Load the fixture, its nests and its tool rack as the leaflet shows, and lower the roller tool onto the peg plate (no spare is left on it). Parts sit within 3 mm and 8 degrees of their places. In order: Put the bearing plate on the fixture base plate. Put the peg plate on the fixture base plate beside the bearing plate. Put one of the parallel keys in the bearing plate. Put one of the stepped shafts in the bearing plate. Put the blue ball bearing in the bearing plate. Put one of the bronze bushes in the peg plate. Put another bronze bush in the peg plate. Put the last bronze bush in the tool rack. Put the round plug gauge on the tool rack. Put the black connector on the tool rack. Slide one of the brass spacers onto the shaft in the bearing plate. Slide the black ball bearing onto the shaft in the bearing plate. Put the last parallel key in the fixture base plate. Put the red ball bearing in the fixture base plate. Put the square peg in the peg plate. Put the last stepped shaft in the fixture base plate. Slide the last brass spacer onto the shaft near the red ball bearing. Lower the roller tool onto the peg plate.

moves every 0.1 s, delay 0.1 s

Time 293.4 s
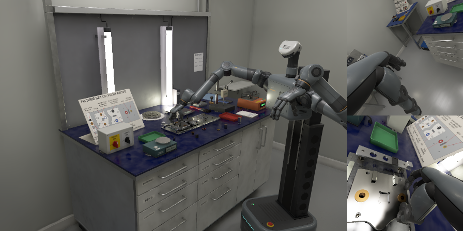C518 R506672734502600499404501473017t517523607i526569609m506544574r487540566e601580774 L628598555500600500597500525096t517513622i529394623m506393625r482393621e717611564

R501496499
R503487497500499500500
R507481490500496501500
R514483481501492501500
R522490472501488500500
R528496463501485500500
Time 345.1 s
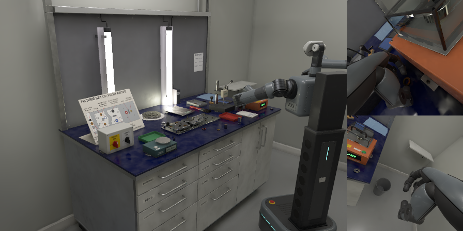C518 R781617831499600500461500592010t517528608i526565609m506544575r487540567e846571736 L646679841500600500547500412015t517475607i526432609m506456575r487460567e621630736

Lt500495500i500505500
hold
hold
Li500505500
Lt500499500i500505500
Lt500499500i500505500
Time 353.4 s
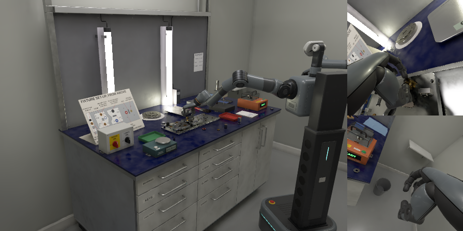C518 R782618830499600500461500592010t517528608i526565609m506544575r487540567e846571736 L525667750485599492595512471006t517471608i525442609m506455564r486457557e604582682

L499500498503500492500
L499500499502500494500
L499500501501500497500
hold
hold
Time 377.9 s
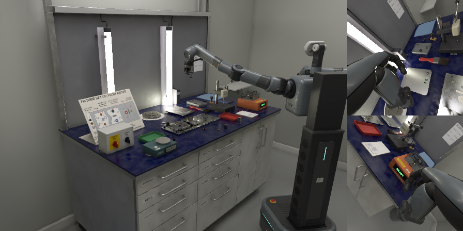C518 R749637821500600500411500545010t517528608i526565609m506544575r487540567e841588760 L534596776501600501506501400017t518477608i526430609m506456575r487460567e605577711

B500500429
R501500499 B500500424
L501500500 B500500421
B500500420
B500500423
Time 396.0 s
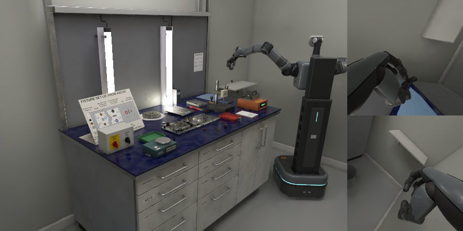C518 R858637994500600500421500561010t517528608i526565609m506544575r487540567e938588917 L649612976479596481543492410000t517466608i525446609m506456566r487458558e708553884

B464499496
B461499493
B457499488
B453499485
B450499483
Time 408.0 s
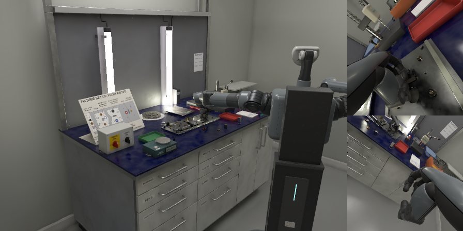C518 R726637698500600500435500576010t517528608i526565609m506544575r487540567e788589604 L558675774491599510445504416002t516468608i525444610m506456566r487458558e557609664

Lt501512501i502484500m500500506r500501505
Lm500500505r500501505
Lt500505500r500501504
Lt500501499i500499499m500500502
hold
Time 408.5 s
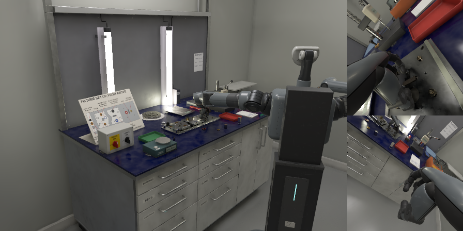C518 R726637698500600500435500576010t517528608i526565609m506544575r487540567e788589604 L558675774491599510445504416023t517481608i526427610m506456574r487460566e557609664

Lm500500501
hold
L500495499
L500486497
L499478492500498500500
L498474484499495499500
Re500500500 L496477473498491498500e481466473
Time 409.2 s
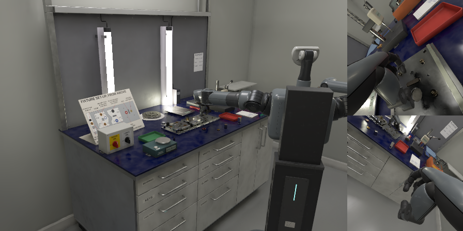C518 R726637698500600500435500576010t517528608i526565609m506544575r487540567e788589604 L558669772491599510447504415022t517481608i526427609m506456575r487460566e555606662

L495485461498488498500
L494495454497486497500
L494502452497485497500
L494504452497485497500
R501500500 L495507452497485497500
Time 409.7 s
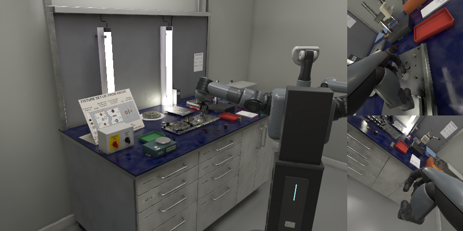C518 R726637698500600500435500576010t517528608i526565609m506544575r487540567e788589604 L555663750493600505469503405022t517481608i526427609m506456575r487460566e546585645

L495508455498485497500
L496508458498486496500e507471481
R499500500 L497507461498487496500e503482479
L497509465499489497500e498493477
L498512468499490497500
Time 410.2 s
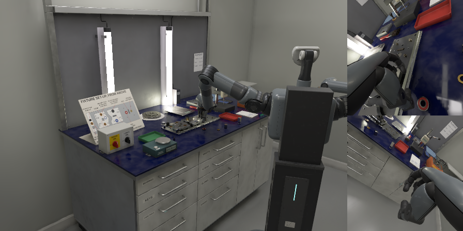C518 R726637698500600500435500576010t517528608i526565609m506544575r487540567e788589604 L553667727497600501494501400022t517481608i526427609m506456575r487460566e549567632

L498512474499492498500
L499511481499494499500
L499507490
hold
hold
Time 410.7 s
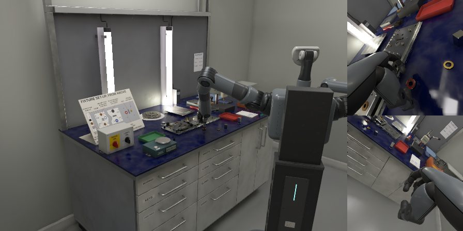C518 R726637698500600500435500576010t517528608i526565609m506544575r487540567e788589604 L552672717500600500505500400022t517481608i526427609m506456575r487460566e546568624

hold
L499507501500500499500
L499513502
L499513502
L500510501
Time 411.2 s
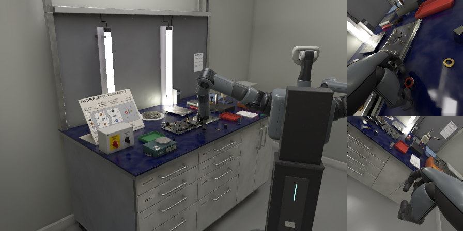C518 R726637698500600500435500576010t517528608i526565609m506544575r487540567e788589604 L552676718501600500505500400022t517481608i526427609m506456575r487460566e546570625

L499506500
L500503500
hold
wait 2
Lt500495500i500505500
hold
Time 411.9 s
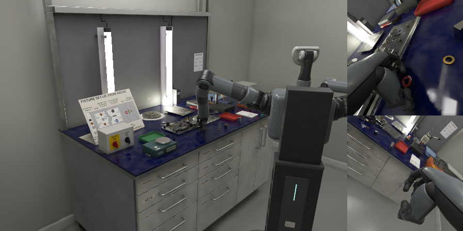C518 R726637698500600500435500576010t517528608i526565609m506544575r487540567e788589604 L552678718501600500505500400022t517481608i526427609m506456575r487460566e545573626

hold
Li500505500
Lt500499500i500505500
Lt500498500
Lt500497500i500505500
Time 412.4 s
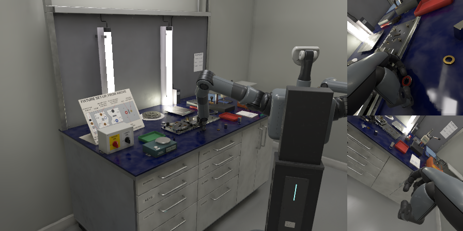C518 R726637698500600500435500576010t517528608i526565609m506544575r487540567e788589604 L552678718501600500505500400013t517476608i526435609m506456575r487460566e545573626

Lt500499499i500501499
Lt501498499i500503499m500500498r500500499
Lt501496498i500504498m500500497r500500497
L500499500
L500497500t500497499m500500498
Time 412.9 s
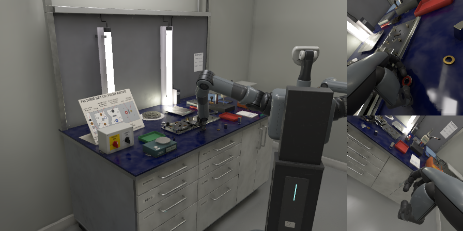C518 R726637698500600500435500576010t517528608i526565609m506544575r487540567e788589604 L552678718501600500505500400011t517474607i526436609m506456573r487460565e545573626

L500494500i499505498m500500498r500500498
L500491500t500496499i499506498m500500498r500499498
L500489500
L500487500t501495498i500507497m500500498r500499498
L500490500t501493497i499508496m500500498
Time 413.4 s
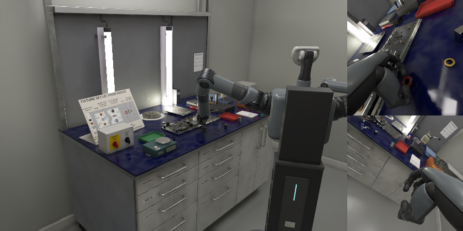C518 R726637698500600500435500576010t517528608i526565609m506544575r487540567e788589604 L551674718501600500505500400011t517474608i525436609m506456570r487459562e546570625

L500495500
Lt501492497i499509496m500500498r500500498
hold
Lt502491496i499511495m500500498
L501497504
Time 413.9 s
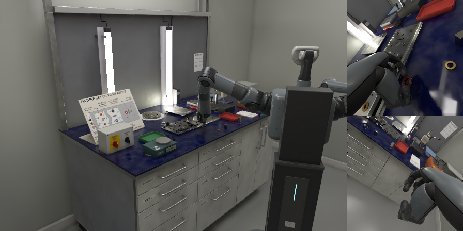C518 R726637698500600500435500576010t517528608i526565609m506544575r487540567e788589604 L551672718500600500505500400011t516474608i525436609m506456567r487458559e547568625

L501492511500499500500t502489495i499512494m500499498r500499499
L500489520499498500500
L501487529499497499500
L502486537500497499500t503489495m500500498r500499498
L502484545500496500500
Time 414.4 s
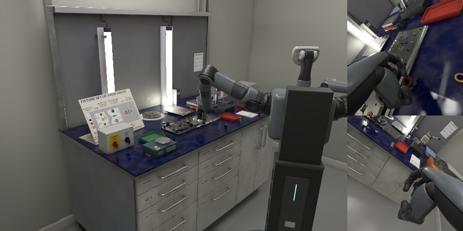C518 R726637698500600500435500576010t517528608i526565609m506544575r487540567e788589604 L552667726501600500507499400011t516474608i525437609m506455565r487458558e548567630

L503486550500496500500
L504491553500496499500
L503499552500496499500
L503508551500496500500
L503515543500496500500
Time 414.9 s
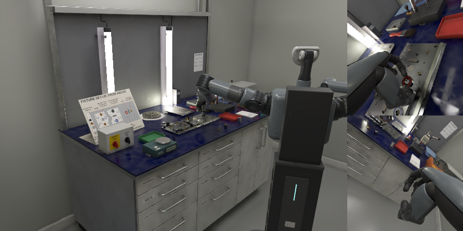C518 R726637698500600500435500576010t517528608i526565609m506544575r487540567e788589604 L554662752504600499514498401011t517474608i525437609m506455563r486457556e546583644

L502518531
L501514518
L500507507501499501500
hold
hold
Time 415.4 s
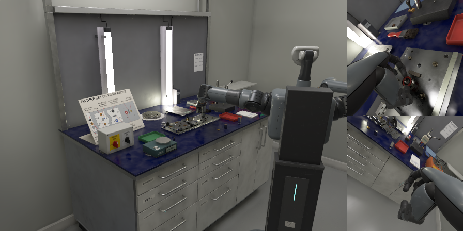C518 R726637698500600500435500576010t517528608i526565609m506544575r487540567e788589604 L555670766505600498518497402011t517474608i525437609m506455563r486457556e550597656

hold
L499505502503500497500e500498499
L498509503504500494500
L497509502503500494500
L497507500502500495500
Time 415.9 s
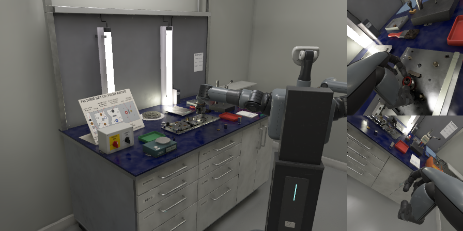C518 R726637698500600500435500576010t517528608i526565609m506544575r487540567e788589604 L554671767508600502518500402011t517474608i525437609m506455563r486457556e550597656

L498505499
L500503500
L500503500
L499502500
L498502499499500502500
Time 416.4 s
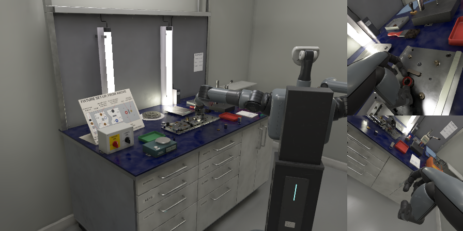C518 R726637698500600500435500576010t517528608i526565609m506544575r487540567e788589604 L554674767513599504518501402011t517474608i525437609m506455563r486457556e550598656

L499502499499500504500
L500502499498500505500
L500503500498500506500
L501503500499500505500
L501504500499500504500
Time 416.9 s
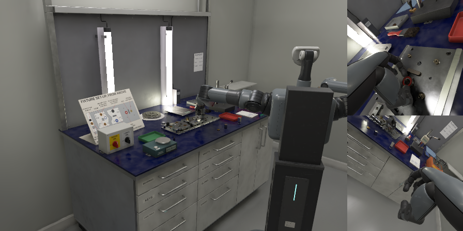C518 R726637698500600500435500576010t517528608i526565609m506544575r487540567e788589604 L553674767506600502518501402011t517474608i525437609m506455563r486457556e550599656

hold
hold
R500500501 L500500500
L500497500
hold
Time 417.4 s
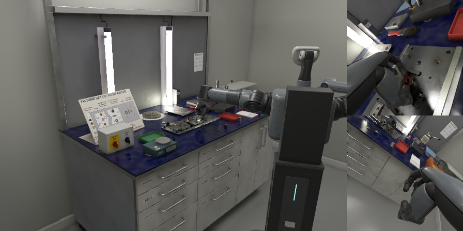C518 R726637698500600500435500576010t517528608i526565609m506544575r487540567e788589604 L553674767503600501518500402011t517474608i525437609m506455563r486457556e550599657

L500497500
hold
hold
L501500500500500495500
L500501500501500490500
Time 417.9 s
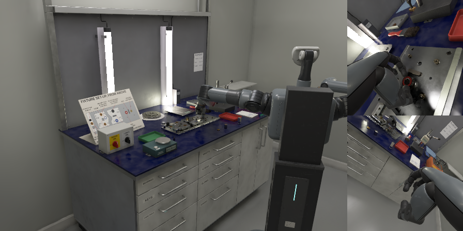C518 R726637698500600500435500576010t517528608i526565609m506544575r487540567e788589604 L553673767503600501518500402011t517474608i525436609m506455563r486457556e550598656

L499501499501500488500
L498501498500500489500
L499501499500500493500
L500503499
hold
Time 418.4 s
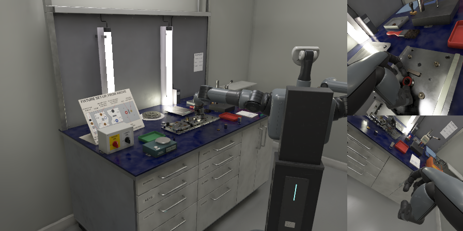C518 R726637698500600500435500576010t517528608i526565609m506544575r487540567e788589604 L554674766520598502518498402011t517474608i525436609m506455563r486457556e550599656

L499501500
L498501500499500502500
L499501500499500504500
L500500500499500505500
L501500500499500506500
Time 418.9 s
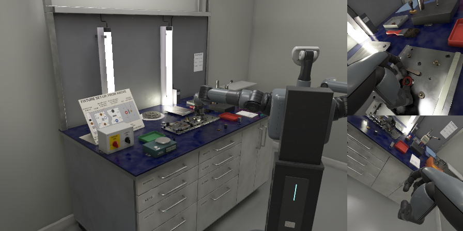C518 R726637698500600500435500576010t517528608i526565609m506544575r487540567e788589604 L554674766518598501518498402011t517474608i525436609m506455563r486457556e550599657

L501500500499500505500
L501500500500500504500
hold
hold
hold
